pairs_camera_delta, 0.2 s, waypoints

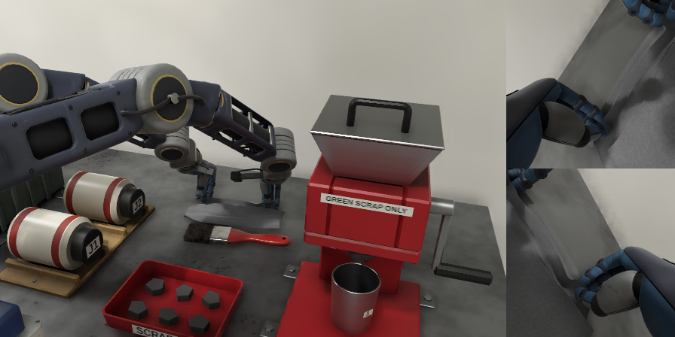R 34 83 1101, -1 89 46, 0 -46 89, 2, tips 14 34 102, 18 48 104, 4 50 104, -11 47 102. L -113 66 1128, -1 89 45, -42 41 -81, 1, tips 13 -28 105, 18 -42 105, 3 -41 106, -11 -40 103. Camera 580, 1 -89 -45

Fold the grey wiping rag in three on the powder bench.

R: position x=-1 y=+5 z=+0 rotation rx=-0.6 ry=+0.6 rz=+0.5 grip=-2 thumb thumb_x=+0 thumb_y=+3 thumb_z=-1 index index_x=+0 index_y=-2 index_z=+0 middle middle_x=+0 middle_y=-1 middle_z=+0 ring ring_x=+0 ring_y=+0 ring_z=+0 | L: position x=-1 y=+4 z=+1 rotation rx=-0.2 ry=-0.1 rz=+0.2 grip=-1 thumb thumb_x=+0 thumb_y=-13 thumb_z=-4 index index_x=-1 index_y=+6 index_z=-3 middle middle_x=+0 middle_y=+2 middle_z=-2 ring ring_x=+0 ring_y=+1 ring_z=+0
